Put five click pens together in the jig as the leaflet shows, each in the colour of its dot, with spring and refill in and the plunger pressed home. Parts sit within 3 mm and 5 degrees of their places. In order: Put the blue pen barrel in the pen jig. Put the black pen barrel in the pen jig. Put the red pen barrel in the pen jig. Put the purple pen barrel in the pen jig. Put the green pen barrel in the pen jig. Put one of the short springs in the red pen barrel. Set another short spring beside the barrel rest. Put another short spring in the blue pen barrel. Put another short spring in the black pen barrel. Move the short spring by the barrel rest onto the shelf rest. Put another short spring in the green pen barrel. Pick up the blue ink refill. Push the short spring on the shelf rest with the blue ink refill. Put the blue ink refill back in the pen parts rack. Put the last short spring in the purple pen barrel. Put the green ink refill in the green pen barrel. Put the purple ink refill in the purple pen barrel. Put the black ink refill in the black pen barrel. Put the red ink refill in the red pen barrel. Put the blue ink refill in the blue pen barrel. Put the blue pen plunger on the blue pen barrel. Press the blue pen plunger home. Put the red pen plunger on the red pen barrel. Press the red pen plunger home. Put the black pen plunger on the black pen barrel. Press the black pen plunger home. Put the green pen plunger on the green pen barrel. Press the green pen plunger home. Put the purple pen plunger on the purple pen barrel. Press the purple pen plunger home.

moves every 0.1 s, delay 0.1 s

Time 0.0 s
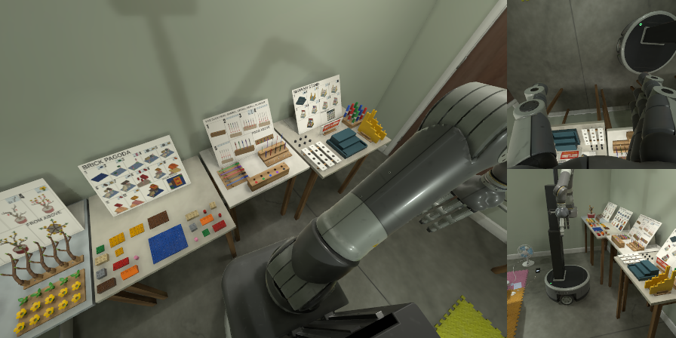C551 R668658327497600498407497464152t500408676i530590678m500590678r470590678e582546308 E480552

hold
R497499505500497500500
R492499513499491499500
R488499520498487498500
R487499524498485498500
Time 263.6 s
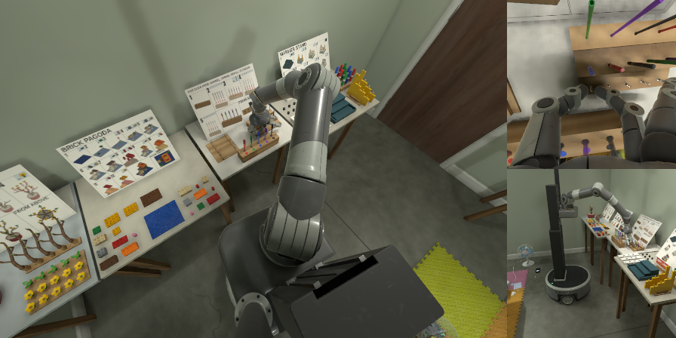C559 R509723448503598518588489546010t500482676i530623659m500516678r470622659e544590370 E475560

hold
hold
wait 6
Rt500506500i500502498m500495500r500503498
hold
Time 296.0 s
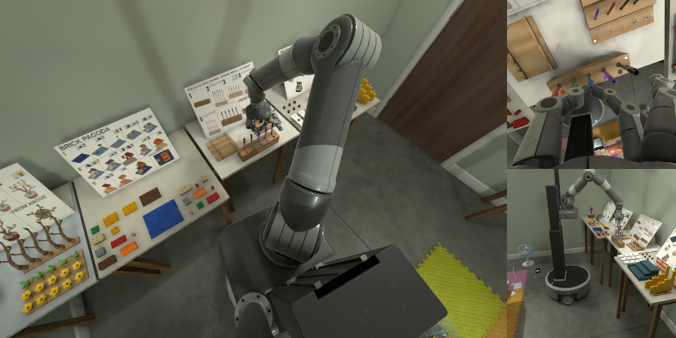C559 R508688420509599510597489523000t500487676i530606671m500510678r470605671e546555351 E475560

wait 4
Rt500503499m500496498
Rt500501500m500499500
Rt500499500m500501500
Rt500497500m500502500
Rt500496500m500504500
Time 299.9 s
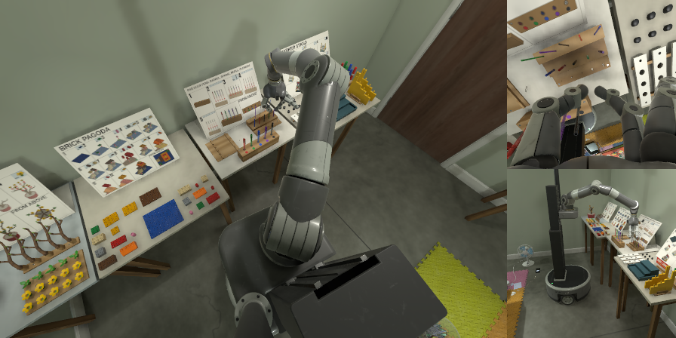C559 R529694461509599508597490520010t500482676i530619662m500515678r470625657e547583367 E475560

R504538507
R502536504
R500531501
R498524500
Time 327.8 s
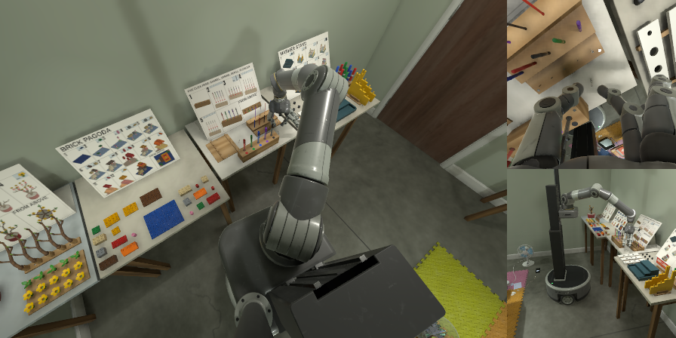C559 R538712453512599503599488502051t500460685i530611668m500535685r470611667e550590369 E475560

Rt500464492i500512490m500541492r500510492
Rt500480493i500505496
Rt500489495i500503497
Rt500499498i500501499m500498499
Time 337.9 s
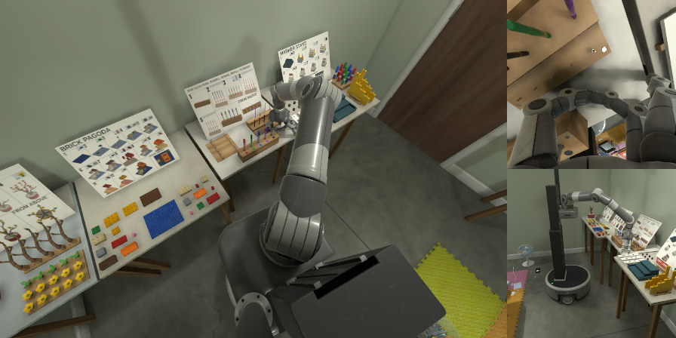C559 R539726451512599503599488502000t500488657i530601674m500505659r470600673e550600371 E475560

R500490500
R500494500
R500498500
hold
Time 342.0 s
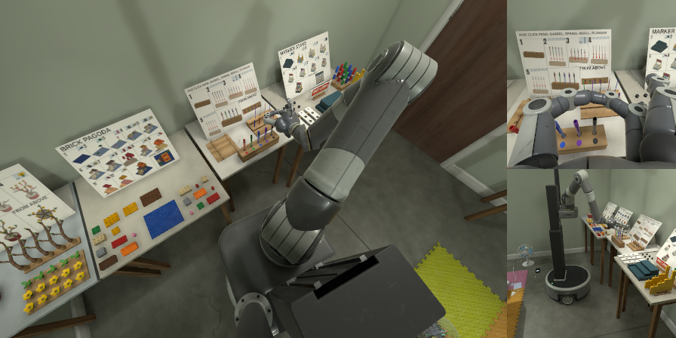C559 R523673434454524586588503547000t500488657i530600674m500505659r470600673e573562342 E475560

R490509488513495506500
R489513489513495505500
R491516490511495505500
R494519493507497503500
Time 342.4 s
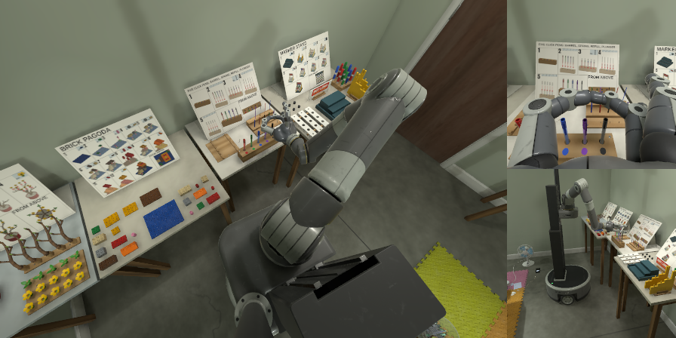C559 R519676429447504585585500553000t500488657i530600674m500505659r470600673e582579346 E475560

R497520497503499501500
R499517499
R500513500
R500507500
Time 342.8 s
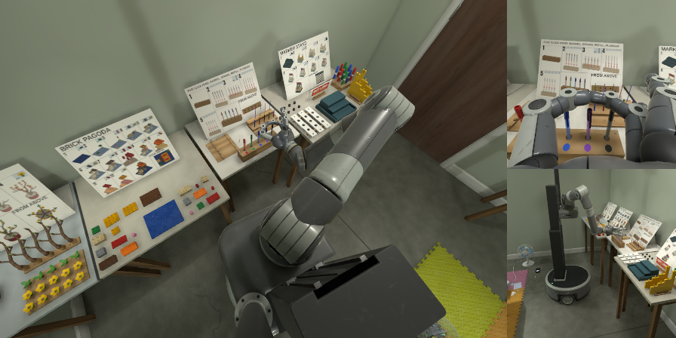C559 R518684427446499584584499554000t500488657i530600674m500505659r470600673e586592349 E475560

hold
hold
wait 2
Rt500503498m500498499
hold
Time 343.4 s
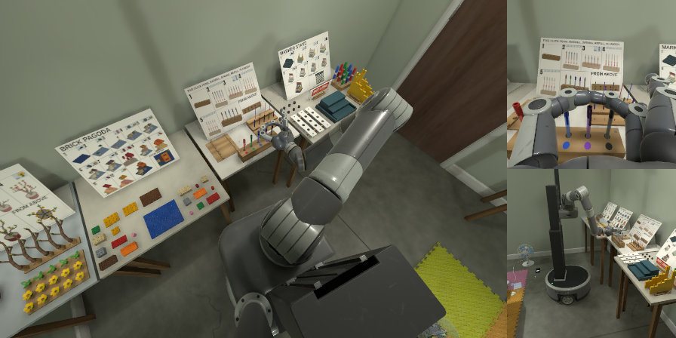C559 R517685427446500584584499554000t500488657i530600674m500505659r470600673e586593349 E475560

hold
hold
hold
R504501502
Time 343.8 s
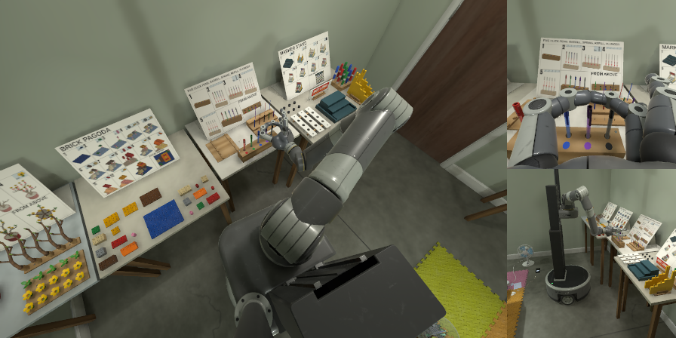C559 R517685427446500584584499554000t500488657i530600674m500505659r470600673e586593349 E475560

R509501504
R512500505
R512500506
R512502506
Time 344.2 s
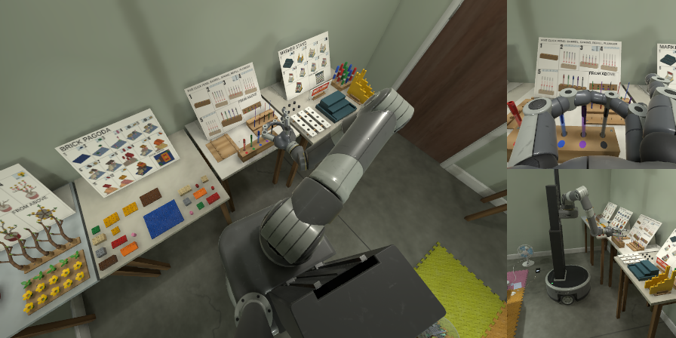C559 R521685429446500584584499554000t500488657i530600674m500505659r470600673e587593348 E475560

R512503506
R510503505
R508503504
R507503503
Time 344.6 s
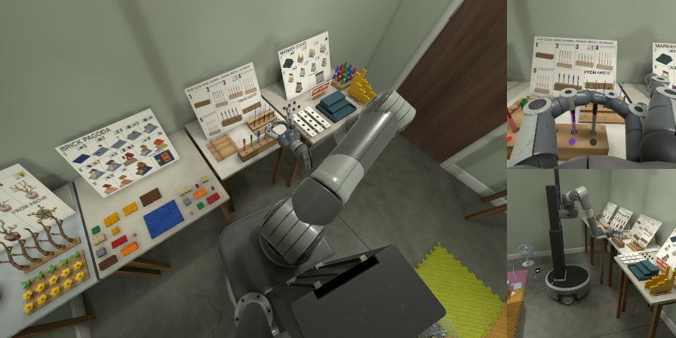C559 R526686432445500584584499555000t500488657i530600674m500505659r470600673e588594348 E475560

R505503502
R503502501
R501500501
hold
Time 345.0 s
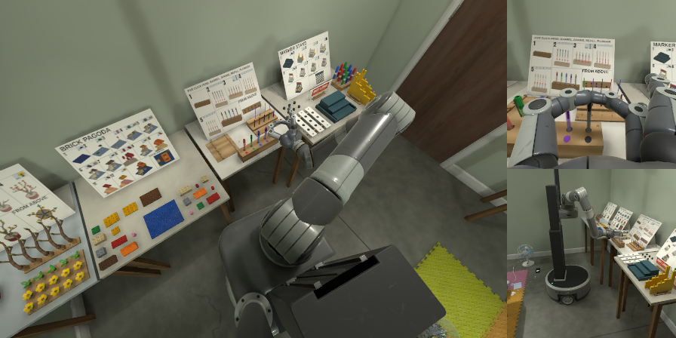C559 R528688433446500584584499554000t500488657i530600674m500505659r470600673e588595348 E475560

hold
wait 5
R500502499
R499503499
R499503500
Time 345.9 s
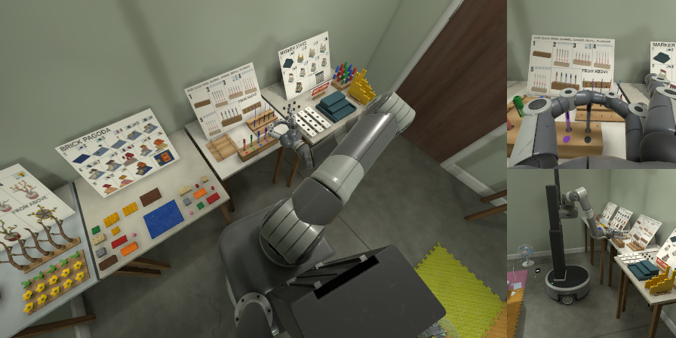C559 R528688433446500584584499554000t500488657i530600674m500505659r470600673e588595348 E475560

hold
hold
R499500501
hold
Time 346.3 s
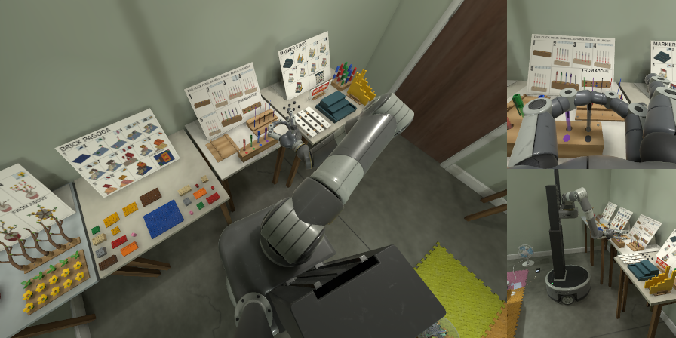C559 R528689433446500584584499554000t500488657i530600674m500505659r470600673e588596348 E475560

R498500502
R499500501
hold
hold
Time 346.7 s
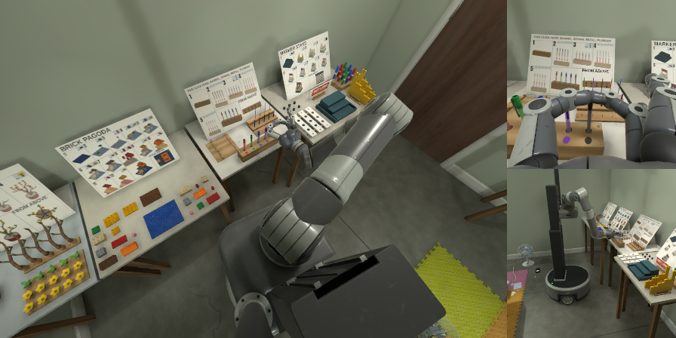C559 R527689433446500584584499554000t500488657i530600674m500505659r470600673e588596348 E475560

hold
hold
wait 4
R500498500
R500497500
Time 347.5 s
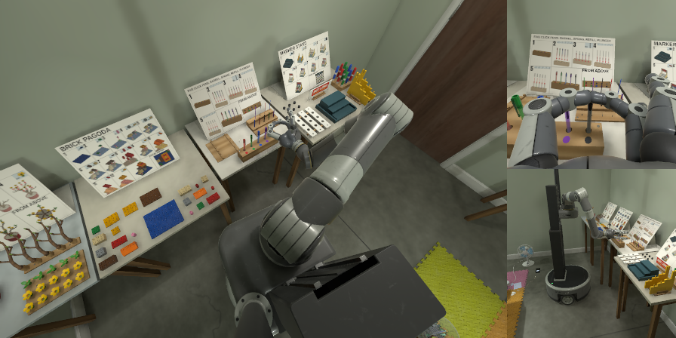C559 R527689433446500584584499554000t500488657i530600674m500505659r470600673e588596348 E475560

R499496500
R498497501
R498498502
R498499503e496501504
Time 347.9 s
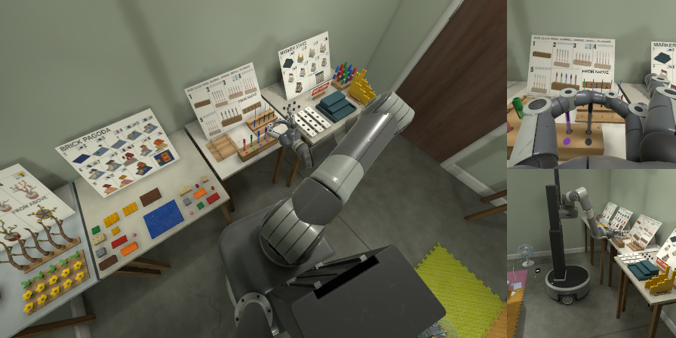C559 R527687433446500584584499554000t500488657i530600674m500505659r470600673e588595348 E475560

R498500503
R499501502
R500501501
hold
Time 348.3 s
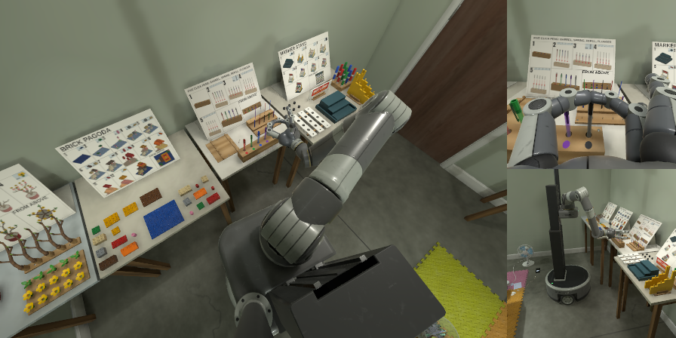C559 R526688434445500584584499555000t500488657i530600674m500505659r470600673e587595349 E475560

hold
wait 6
R500499500
R501499501
hold
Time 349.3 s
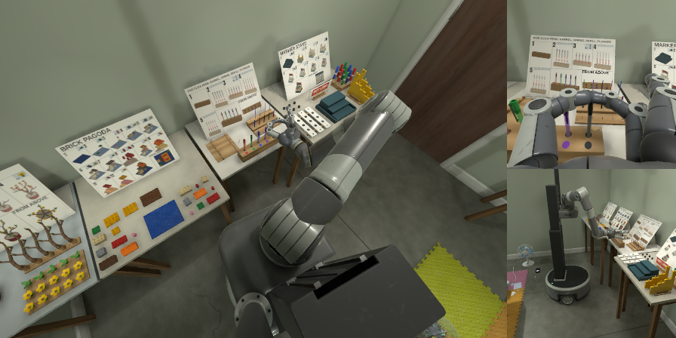C559 R526688435446500584584499554000t500488657i530600674m500505659r470600673e587595349 E475560

R500500500
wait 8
R501500500
hold
hold
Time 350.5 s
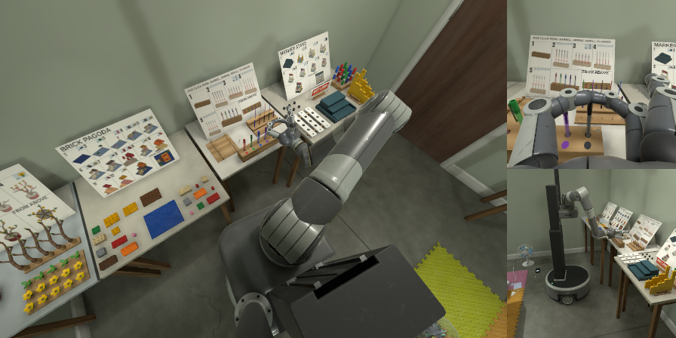C559 R527688435446500584584499554000t500488657i530600674m500505659r470600673e587595349 E475560

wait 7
R500501500
R500503500e500505500
R500505500e500506500
Re500504500
hold
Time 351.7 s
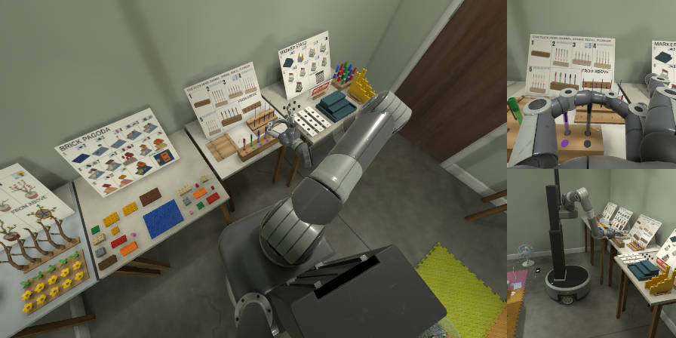C559 R527688435446500584584499554000t500488657i530600674m500505659r470600673e587595349 E475560

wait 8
R500501500
R500503500e500504500
Re500504500
hold
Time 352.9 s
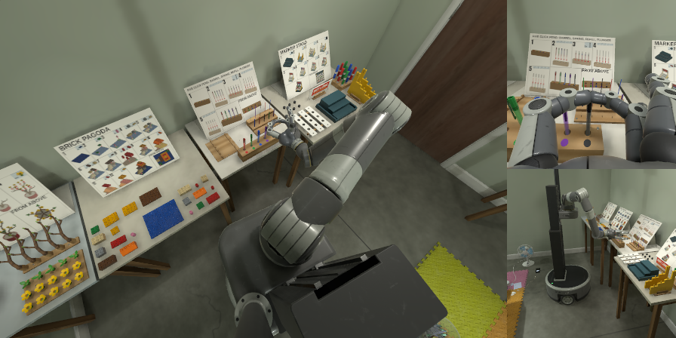C559 R527688435446500584584499554000t500488657i530600674m500505659r470600673e587596349 E475560

hold
hold
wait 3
Rm500499500
hold
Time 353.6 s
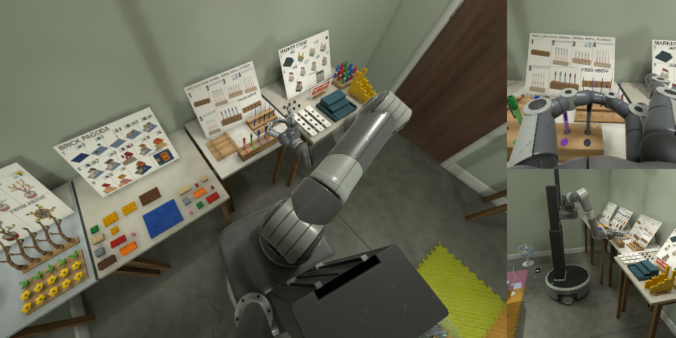C559 R527688435446500584584499554000t500488657i530600674m500505659r470600673e587595349 E475560

hold
Rt500501500m500499500
Rt500498500m500500499
Rt500497500m500502499
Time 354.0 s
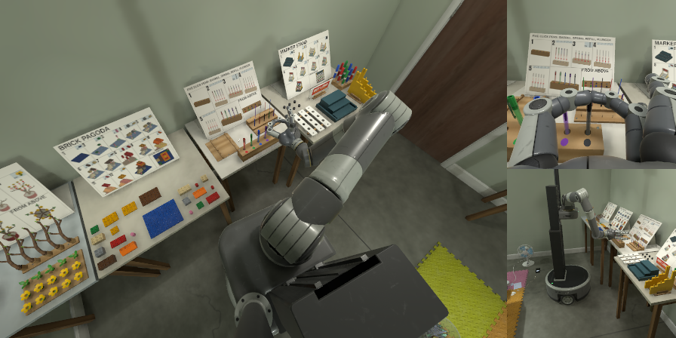C559 R527688435446500584584499554000t500489657i530600674m500505660r470600673e587595349 E475560

Rt500495500m500504499
Rt500495501m500505500
Rt500494501i500512493m500509501r500512493
Rt500497501i500516490r500515491
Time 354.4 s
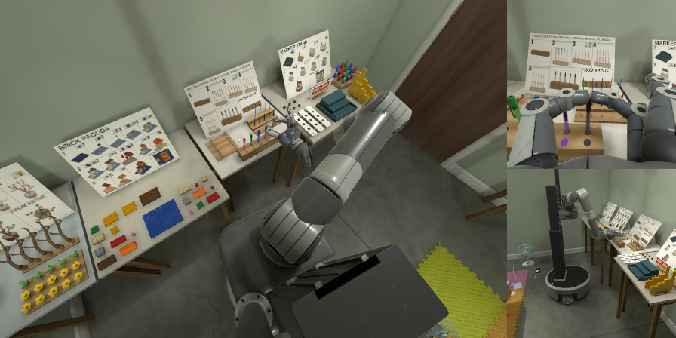C559 R527688435446500584584499554002t500484657i530601674m500509659r470600673e587595349 E475560

Ri500516489r500515490
Ri500513490r500512492
Rt500499500i500509492m500501500r500510492
Ri500507495m500501500
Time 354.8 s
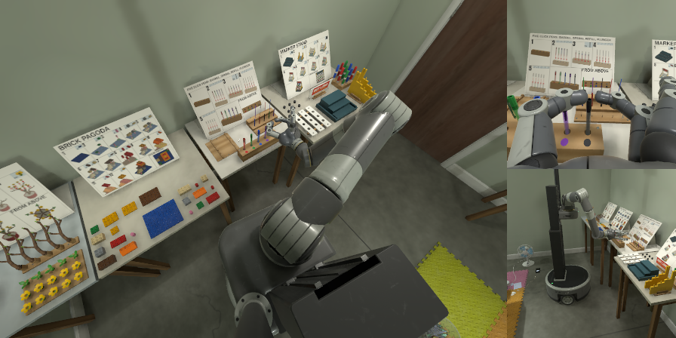C559 R527688435446500584584499554010t500482658i530619661m500516660r470619662e587595349 E475560

Rr500504496
Rr500503498
hold
hold
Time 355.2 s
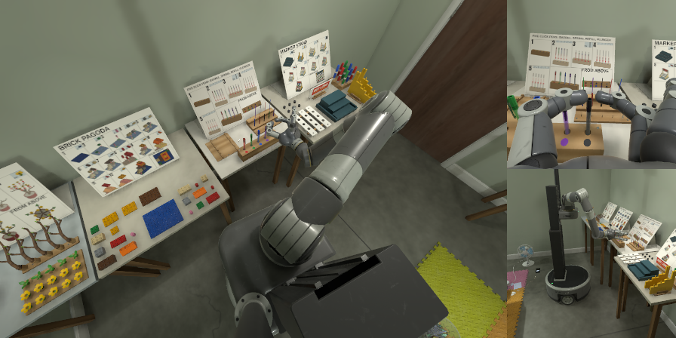C559 R527688435446500584584499554012t500481657i530624657m500516660r470625656e587595349 E475560

hold
hold
hold
hold
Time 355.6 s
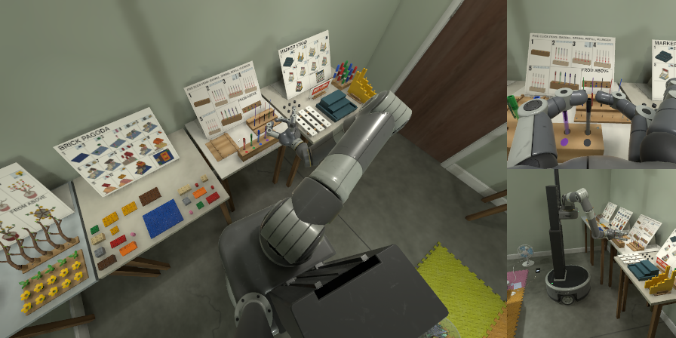C559 R527688435446500584584499554012t500481657i530624657m500516660r470625657e587595349 E475560

hold
hold
hold
hold
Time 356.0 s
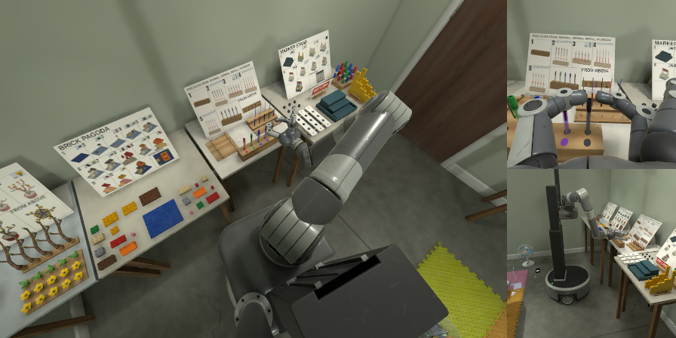C559 R527688435446500584584499554012t500481657i530624657m500516660r470625657e587595349 E475560

hold
hold
hold
R501487499t500498501m500502500
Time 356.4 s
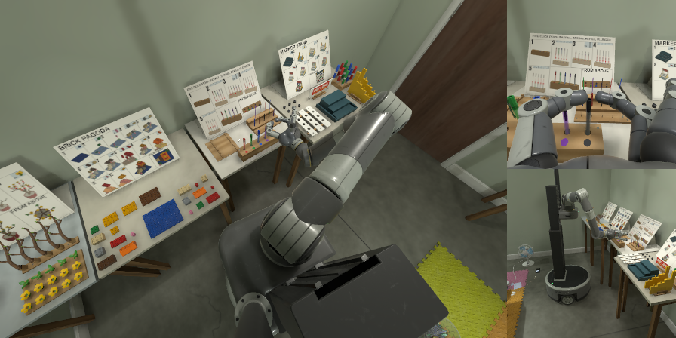C559 R527688435446500584584499554012t500481657i530624657m500516660r470625657e587595349 E475560

R501473498499499499500
R500469497495495496500
R497473499491492492500t500499500
R495480501489491490500
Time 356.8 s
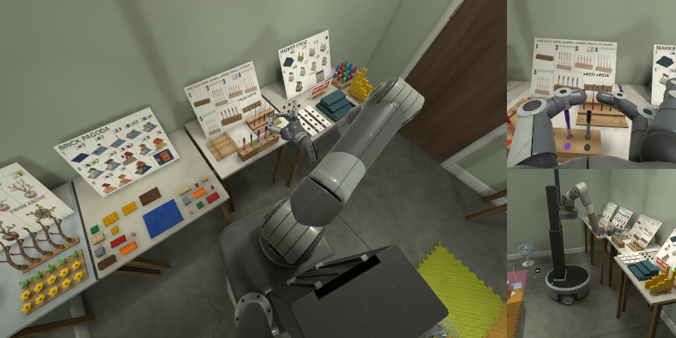C559 R527679434443504582582499557015t500480658i530624657m500518660r470625657e585584347 E475560

R494485501489490490500
R495489502490490489500
R495490502490489489500
R494491502490489489500
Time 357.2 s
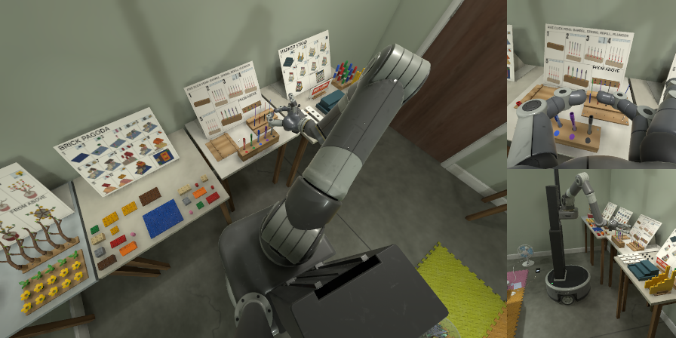C559 R524672434434528569571497570015t500480658i530624657m500518660r470625657e572565345 E475560

R494492502491489488500
R493491502492488488500
R493490503492488489500
R492491503493487489500
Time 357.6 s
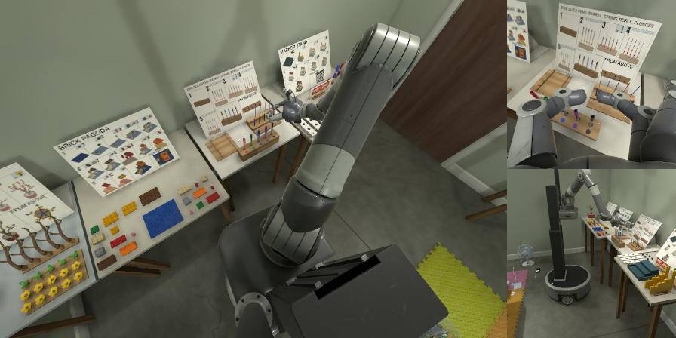C559 R521669435429547552558496582015t500480658i530624657m500518660r470625657e561555344 E475560

R490493502495486489500
R489495501496486489500
R488496500497486489500
R489497501497486489500
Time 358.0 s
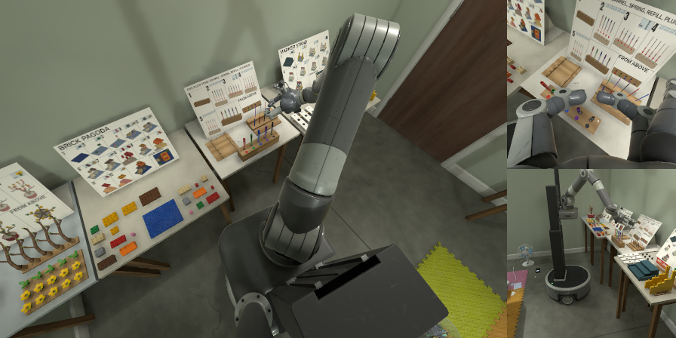C559 R516667435429562534539494592015t500480658i530624657m500518660r470625657e551552346 E475560

R488498502498486489500
R487500502499485489500
R485501502499485490500
R484501503499485490500
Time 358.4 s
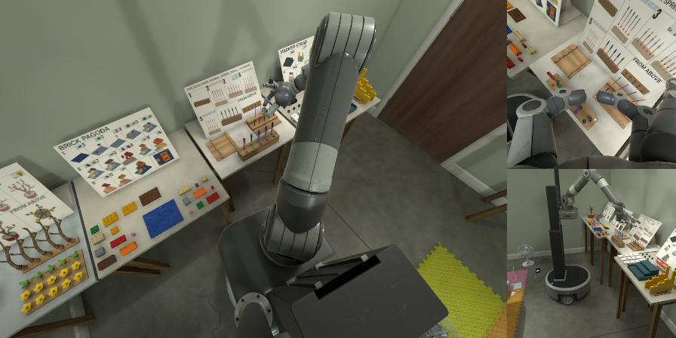C559 R511666435435574517516492598015t500480658i530624657m500518660r470625657e542552349 E475560

R485502502500485490500
R485502501501485490500
R486502500501485490500
R486503501501485491500
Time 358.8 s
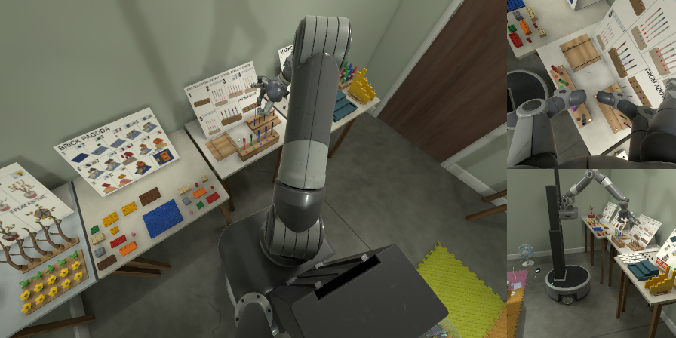C559 R504668435444583503492491599015t500480658i530624657m500518660r470625657e533554353 E475560

R485503501502484492500
R485504500503484492500
R485505499503484493500
R485506500503484493500
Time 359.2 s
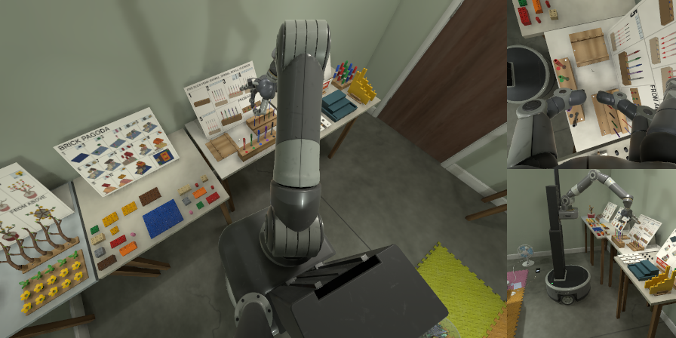C559 R498670435455589494467490594015t500480658i530624657m500518660r470625657e525556355 E475560

R485507501504484494500
R483507500504483494500
R483507498504483495500e478504501
R483506498504484496500e479503499
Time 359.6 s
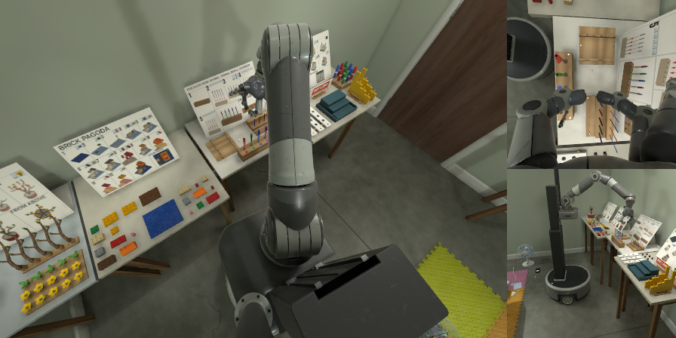C559 R492672435464593489447490584015t500480658i530624657m500518660r470625657e517559357 E475560

R484507498504484496500e483503499
R485508498505483496500e486503500
R485508498505483497500
R487507498504483497500
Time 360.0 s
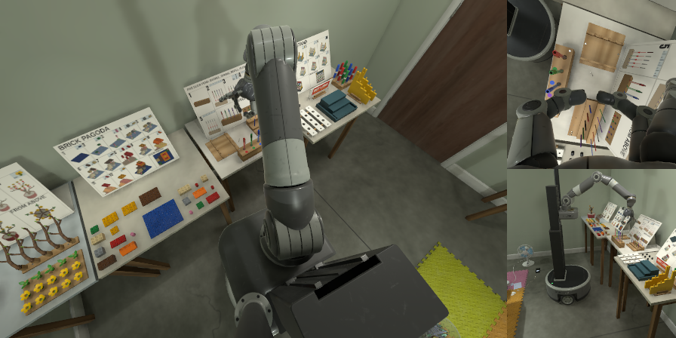C559 R484676433474596487424488564015t500480658i530624657m500518660r470625657e510561357 E475560

R488506499504483498500e482504499
R489507500504483499500
R490509500503483499500
R494510499503483499500
